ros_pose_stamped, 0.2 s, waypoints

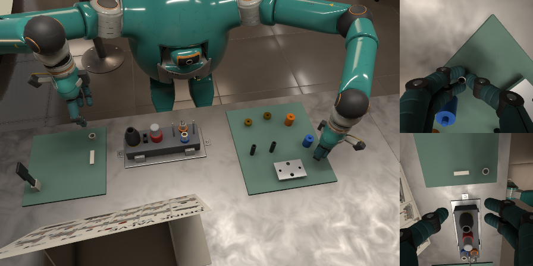R 446 -292 205, 0 1 -100, -100 1 0, 48, tips 0 -33 146, 12 32 146, -12 32 147. L 565 354 24, 0 0 -100, 66 -75 0, 0, tips 0 7 146, 12 -10 147, -12 -8 146. Base. Camera 979 -81 821, -56 9 -82, 16 99 1
right_pose: {position: {x: 0.4463, y: -0.2922, z: 0.2055}, orientation: {x: -0.703, y: 0.712, z: 0.004, w: 0.002}}
right_gripper: {position: 0.0478}
right_thumb: {thumb_x: 0.0000, thumb_y: -0.0330, thumb_z: 0.1455}
right_index: {index_x: 0.0115, index_y: 0.0318, index_z: 0.1465}
right_middle: {middle_x: -0.0115, middle_y: 0.0321, middle_z: 0.1469}
left_pose: {position: {x: 0.5652, y: 0.3535, z: 0.0241}, orientation: {x: 0.936, y: 0.352, z: -0.001, w: 0.001}}
left_gripper: {position: 0.0000}
left_thumb: {thumb_x: 0.0000, thumb_y: 0.0067, thumb_z: 0.1459}
left_index: {index_x: 0.0115, index_y: -0.0103, index_z: 0.1468}
left_middle: {middle_x: -0.0115, middle_y: -0.0075, middle_z: 0.1464}
base: {forward: 0.0000, left: 0.0000, turn_left: 0.000}

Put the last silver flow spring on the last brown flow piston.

right_gripper: {position: 0.0482}
right_thumb: {thumb_x: 0.0000, thumb_y: -0.0332, thumb_z: 0.1455}
right_index: {index_x: 0.0115, index_y: 0.0312, index_z: 0.1464}
right_middle: {middle_x: -0.0115, middle_y: 0.0319, middle_z: 0.1469}
left_pose: {position: {x: 0.5652, y: 0.3535, z: 0.0301}, orientation: {x: 0.936, y: 0.352, z: -0.001, w: 0.001}}
left_thumb: {thumb_x: 0.0000, thumb_y: 0.0024, thumb_z: 0.1443}
left_index: {index_x: 0.0115, index_y: -0.0056, index_z: 0.1448}
left_middle: {middle_x: -0.0115, middle_y: -0.0061, middle_z: 0.1462}
base: {forward: -0.0002, left: 0.0001, turn_left: 0.000}
